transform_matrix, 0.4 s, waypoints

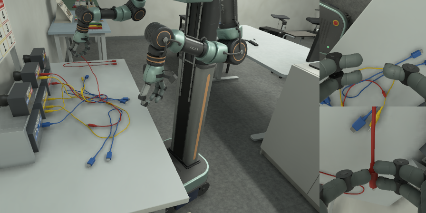R 400 -413 135, 18 -21 -96, 93 35 10, 4, tips 0 -11 130, 12 9 130, -12 11 132. L 352 273 171, 8 -1 -100, 92 39 7, 24, tips 0 21 129, 12 -20 131, -12 -20 130. Base. Camera 715 838 580, -49 -69 -53, -83 56 5
right matrix: -0.317 0.931 0.181 0.400 0.912 0.352 -0.210 -0.413 -0.259 0.098 -0.961 0.135; gripper: 0.004; thumb: 0.000 -0.011 0.130; index: 0.012 0.009 0.130; middle: -0.012 0.011 0.132
left matrix: -0.392 0.916 0.084 0.352 0.919 0.394 -0.011 0.273 -0.043 0.073 -0.996 0.171; gripper: 0.024; thumb: 0.000 0.021 0.129; index: 0.012 -0.020 0.131; middle: -0.012 -0.020 0.130
base: 0.000 0.000 0.000

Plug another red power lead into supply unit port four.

right matrix: -0.681 0.675 0.286 0.447 0.700 0.714 -0.020 -0.390 -0.217 0.186 -0.958 0.105; gripper: 0.000; thumb: 0.000 0.004 0.120; index: 0.012 -0.001 0.124; middle: -0.012 -0.003 0.123
